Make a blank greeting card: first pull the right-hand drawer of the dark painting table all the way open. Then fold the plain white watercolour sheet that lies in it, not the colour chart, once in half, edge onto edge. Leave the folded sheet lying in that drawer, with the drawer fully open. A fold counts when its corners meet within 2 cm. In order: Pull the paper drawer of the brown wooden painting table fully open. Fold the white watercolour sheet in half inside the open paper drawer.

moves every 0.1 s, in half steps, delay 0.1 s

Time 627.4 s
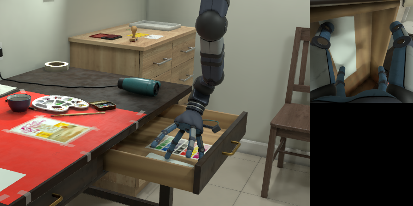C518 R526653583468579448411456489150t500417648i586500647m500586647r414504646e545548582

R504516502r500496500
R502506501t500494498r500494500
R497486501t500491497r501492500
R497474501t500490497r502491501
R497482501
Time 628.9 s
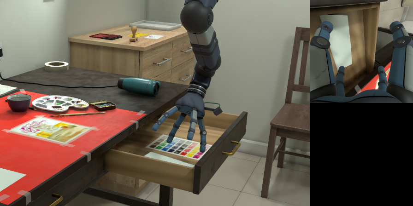C518 R526636586468579448411456489150t500414647i586500647m500586647r414500646e532542576

R508404518
R512412516
R512428511
R510450507
R505470503
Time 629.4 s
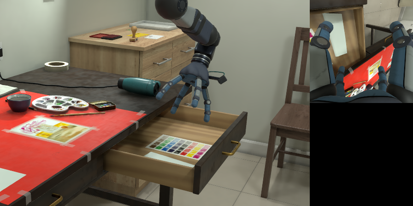C518 R528612591468579448411456489150t500414647i586500647m500586647r414500646e513533578

hold
R501496498
hold
R500500500
hold
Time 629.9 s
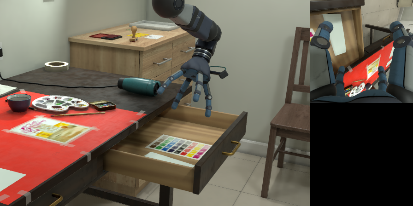C518 R529610590468579448411456489150t500414647i586500647m500586647r414500646e512532578

hold
hold
hold
hold
hold
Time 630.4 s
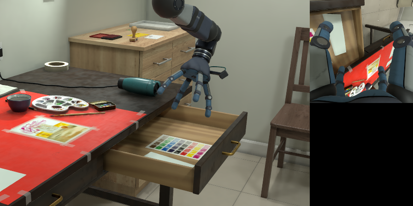C518 R529610590468579448411456489150t500414647i586500647m500586647r414500646e512533578

hold
hold
hold
hold
hold
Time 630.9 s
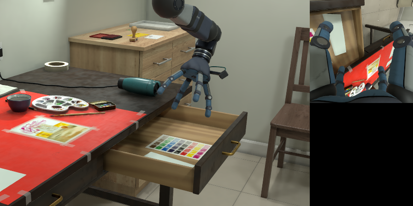C518 R529610590468579448411456489150t500414647i586500647m500586647r414500646e512533578

done
